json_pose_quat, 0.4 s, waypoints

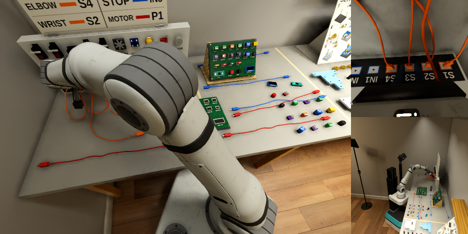R 298 678 67, 56 37 -74, -56 83 -1, 25. Base. Head 21 56. Camera -10 175 498, 52 20 -83, 36 -93 0
{"arm": {"position": [0.298, 0.678, 0.067], "rotation": [0.346, -0.272, 0.892, 0.101], "gripper": 0.025}, "base": [0.000, 0.000, 0.000], "head": [0.365, 0.976]}

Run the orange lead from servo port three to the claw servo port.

{"arm": {"position": [0.208, 0.596, 0.161], "rotation": [0.352, -0.073, 0.933, 0.031]}, "head": [0.364, 0.976]}
